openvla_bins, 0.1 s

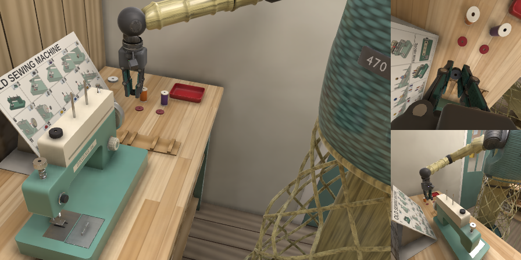R -209 -138 1160, -8 81 58, 99 14 -6, 22. Base. Camera 694, 9 -81 -58

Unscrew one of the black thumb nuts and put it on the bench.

127 133 135 128 131 130 27 128 128 128
